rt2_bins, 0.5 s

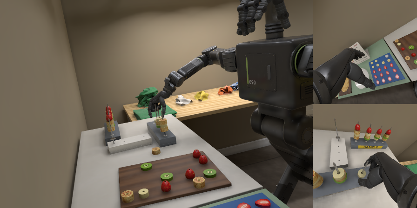R 345 -470 103, 24 29 -93, 77 -64 0, 31, tips 15 15 124, 15 79 126, 6 43 73, -10 40 63, -22 39 57. L 360 327 484, 0 0 -100, -100 1 0, 96, tips 15 12 123, 21 -106 124, 4 -106 125, -13 -107 122, -28 -104 102. Base. Camera 785 761 480, -33 -91 -23, -92 37 -13

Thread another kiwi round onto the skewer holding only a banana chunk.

0 147 161 200 128 127 140 161 128 128 128 128 128 128 128 129 129 128 128 130 128 128 129 128 128 128 128 128 128 0 128 128 128 128 128 128 128 128 128 128 128 128 128 128 128 128 128 128
